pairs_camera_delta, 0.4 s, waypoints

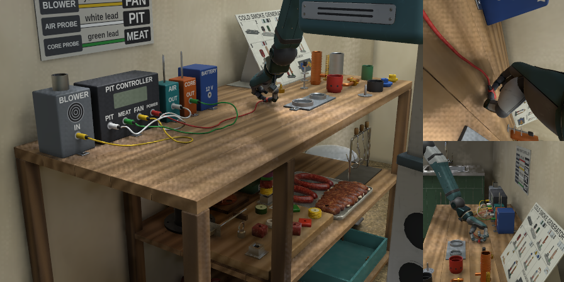R 184 -133 1682, 34 66 67, -76 -22 61, 2, tips 19 32 108, 19 55 109, 7 44 67. Base. Camera 1192, -2 -95 -30

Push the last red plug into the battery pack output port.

position x=-19 y=-34 z=-38 rotation rx=-1.9 ry=-8.3 rz=-14.6 grip=-2 thumb thumb_x=-1 thumb_y=+12 thumb_z=-8 index index_x=+3 index_y=-14 index_z=-10 middle middle_x=+0 middle_y=+1 middle_z=-4 | base forward=+0 left=+0 turn_left=+0.0
